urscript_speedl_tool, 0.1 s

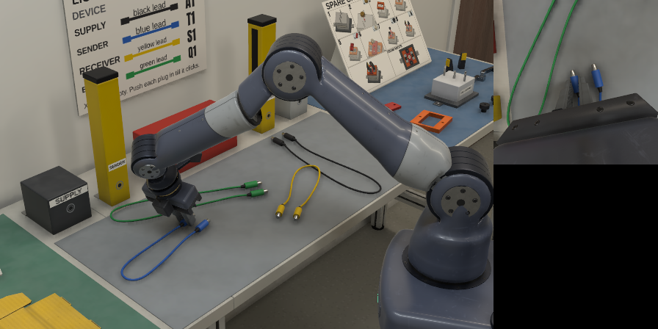R -137 845 1274, 24 89 39, 85 0 -53, 14. Base. Camera 1660, 0 49 87, 100 1 0

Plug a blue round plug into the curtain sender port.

speedl(in_tool([0.029, 0.001, -0.055, 0.00, 0.00, 0.00]), a=5)
rq_move(255)
set_base([0.000, 0.000, 0.00])
